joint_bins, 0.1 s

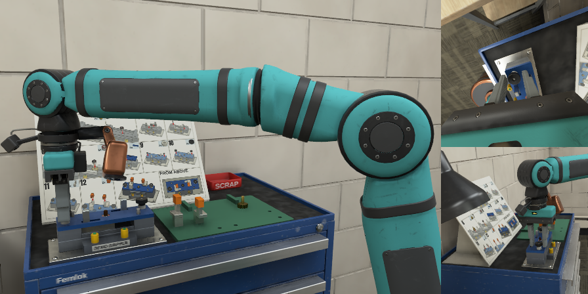R joints -39 8 81 0 90 146, 591 430 74, 0 0 -100, 96 -29 0, 33. Camera -133 594 323, 79 -58 -18, -59 -81 1

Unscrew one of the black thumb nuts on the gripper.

128 128 128 128 128 128 0
